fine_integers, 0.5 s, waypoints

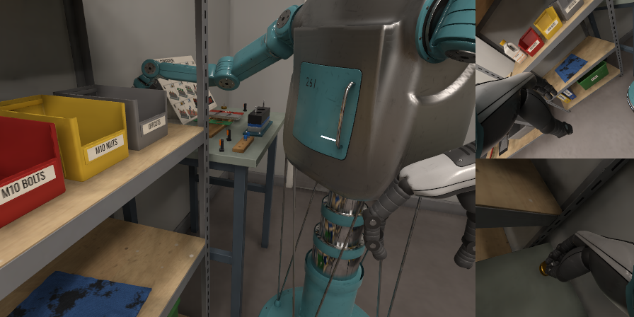R 507 -634 899, 0 0 -100, 98 -20 0, 1, tips 15 37 124, 24 53 126, 6 53 124. L 289 378 1003, 0 0 -100, -80 60 0, 70, tips 15 -4 124, 21 -89 125, 4 -89 125. Base. Camera 585 536 1210, -39 -84 -37, -91 41 3
50654,-63370,89945,24318,19849,-44,83,1510,3722,12399,2430,5345,12561,640,5265,12444,28918,37839,100272,13986,-28115,44,6990,1497,-395,12448,2132,-8873,12535,444,-8897,12520,0,0,0

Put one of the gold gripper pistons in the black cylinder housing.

50582,-63341,90440,24263,19899,5,53,1610,4733,12097,2221,4747,12361,545,4859,12348,28858,37897,100253,13986,-28116,46,7039,1511,-455,12444,2128,-8929,12532,447,-8954,12521,-1,9,2
